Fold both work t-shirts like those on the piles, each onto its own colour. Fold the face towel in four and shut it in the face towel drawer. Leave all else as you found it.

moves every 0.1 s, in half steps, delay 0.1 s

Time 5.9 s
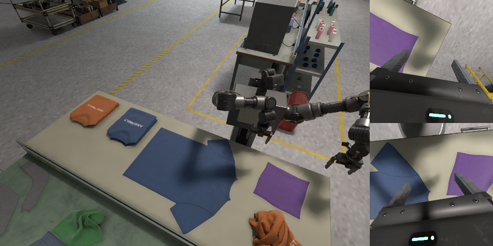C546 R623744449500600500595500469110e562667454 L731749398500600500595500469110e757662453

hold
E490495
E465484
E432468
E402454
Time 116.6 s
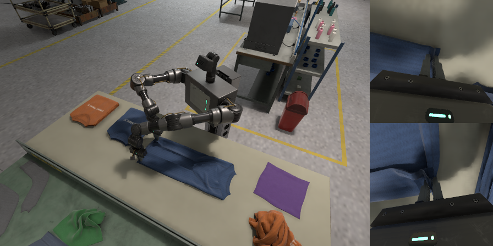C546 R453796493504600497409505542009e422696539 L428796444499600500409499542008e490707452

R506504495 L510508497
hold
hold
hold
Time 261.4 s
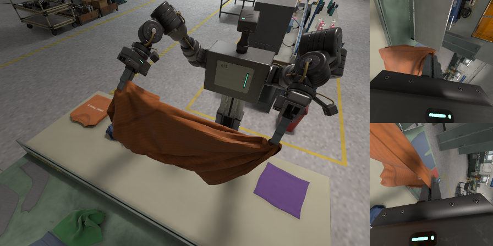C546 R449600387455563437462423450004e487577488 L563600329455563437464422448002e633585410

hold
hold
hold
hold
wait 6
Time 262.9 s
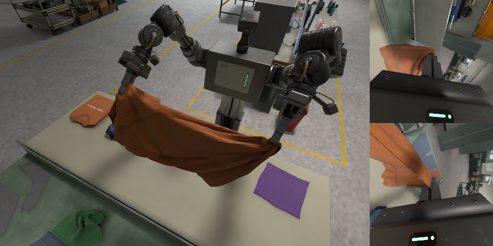C546 R449606387456564437457424451004e482578490 L563599330455564438461423450002e633584410

R507584515495508485500 L487496519495510491500
R506586513495508483500 L487496519494512489500
R510586512495508483500 L487496519494512489500
R511584513495510483500 L487496519495512491500
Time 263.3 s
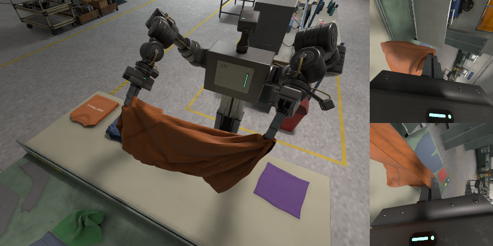C546 R451624390460567437446427457004e472583493 L560599334454564439452424456002e632583411

R511584513495510483500 L485498519495512491500
R511584515495510483500 L486498521493514490500
R509582516493508483500 L484498522493514490500
R509582516493508483500 L484496522493514490500
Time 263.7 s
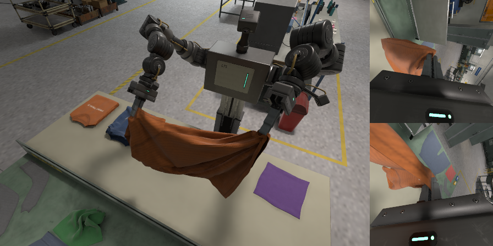C546 R453642393464568437434433465004e463591495 L556598338453565440442426465002e632582412

R509584516495510483500 L482498523492514488500
R507586517495510483500 L480498523490514488500
R509584516493510483500 L480498523491514490500
R513584515493510483500 L480498523491516490500
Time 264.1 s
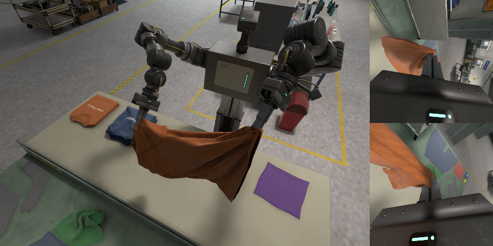C546 R454658396467569436426439472004e455600496 L553598342452565441435429475002e631581414

R518582511492510482500 L481498525490516488500
R522582510492510482500 L481500525490516488500
R529580505493510483500 L478498524490514488500
R534576502493510483500 L478498524490514488500e494488513
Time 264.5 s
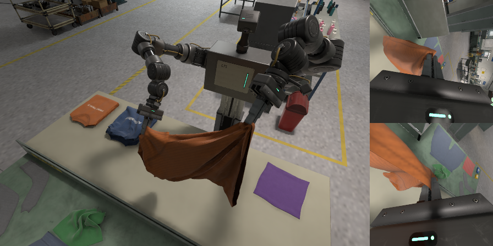C546 R459674397470570435417447481004e451609494 L549598347451565442427433487003e630580415

R541572497493510483500 L478498524490516488500e494488513
R544570499493510483500 L478500524491516490500e495492510
R550572499493508483500 L476500524491516490500
R552570498493508483500 L476500524490514488500
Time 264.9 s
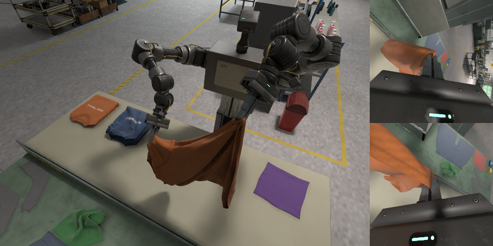C546 R467689397474569433411456490004e450618489 L544598351449564443422438499002e629578417

R554568497493510485500 L474500525488516489500
R553566496493510483500e514540464 L471500526488516489500
R558564496493510483500 L471500528488516489500
R558562498493510483500 L474500529487518487500
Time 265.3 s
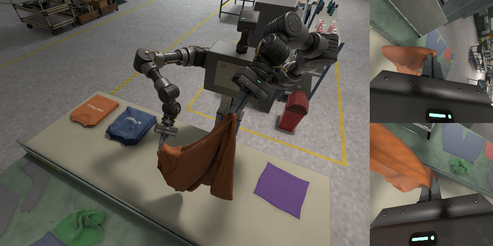C546 R478703396477569431406466498004e453627482 L538599356449564443418445512002e626577419

R561564499492510482500 L472498532487520487500
R558564498492510482500 L469498533487520485500
R560562496492510482500 L465500536485520486500
R561558495490512482500 L464500537483522487500
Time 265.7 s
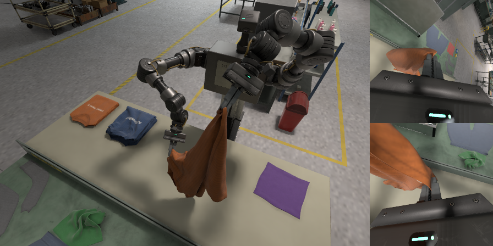C546 R490716395481568429403478506004e456638475 L532599363447564444415455528002e623575422

R566554496490512482500e531554467 L464502539484522488500
R572550494488510483500e533552466 L465502541486522488500
R573548491488510483500 L467502542485522486500
R569546493488512483500 L465500543483524487500
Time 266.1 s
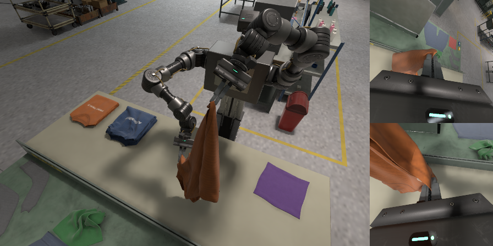C546 R504726394483565426402491515004e463649468 L525599371444563446418466546002e620574424

R554536493489510487500 L468500538486520490500
R541526495493506490500 L477500526489514493500
R524514496 L486500515494508496500
hold
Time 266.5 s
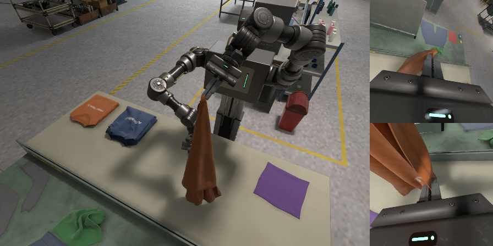C546 R513732392484562423402500520004e468657465 L520599376442562447421475556002e618573426

R502500499497500499500
hold
R501500502500500500500
hold
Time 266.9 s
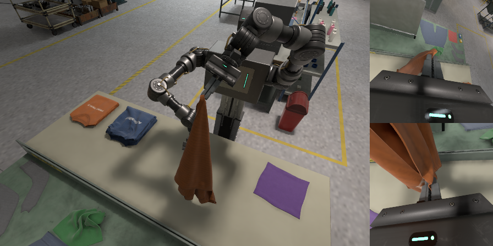C546 R513732392484561423402500520004e468657465 L520599376442562447421475557002e618573426

hold
hold
hold
hold
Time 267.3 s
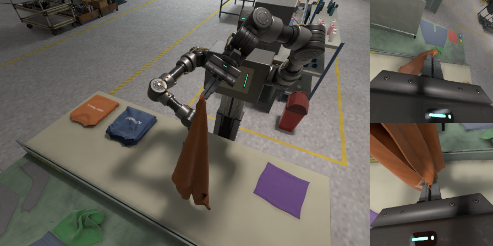C546 R513732392484561423402500520004e468657465 L520599376442562447421475557002e618573426

R500498500
hold
hold
hold
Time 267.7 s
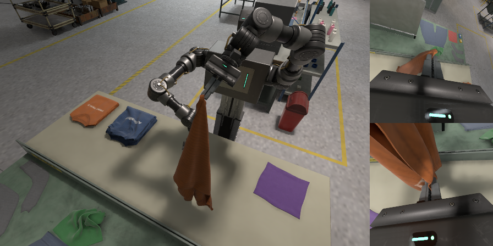C546 R513732392484561423402500520004e468657465 L520599376442562447421475556002e618573426

R500500500
hold
hold
hold
